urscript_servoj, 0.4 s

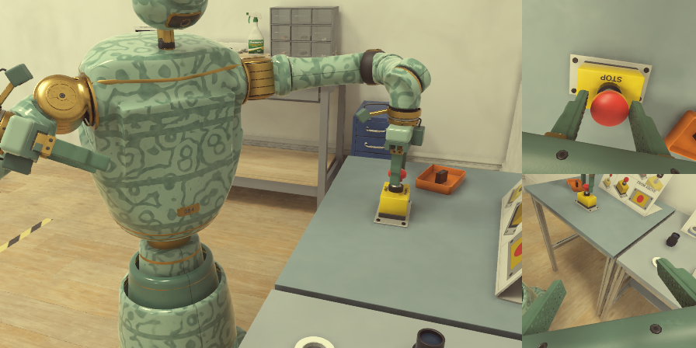R joints 44 58 6 115 -96 105 -87, 452 -266 1099, 24 85 -47, 94 -7 35, 110. L joints 110 68 -93 106 -124 115 -148, 486 365 944, 0 0 -100, -53 85 0, 49. Torso joints 236. Base. Camera 1137 -410 1345, -78 50 -38, 54 84 -2
servoj([0.7765, 1.0065, 0.1023, 1.9986, -1.6715, 1.8294, -1.5098]) # right
rq_move(0) # right
servoj([1.9278, 1.1795, -1.6223, 1.8448, -2.1619, 2.0045, -2.5854]) # left
rq_move(140) # left
set_torso([0.236])
set_base([0.000, 0.000, 0.0000])

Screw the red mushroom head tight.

servoj([1.8443, 1.1830, -1.5120, 1.8474, -2.2107, 2.0533, -1.7429]) # left
set_base([0.000, 0.000, 0.0001])
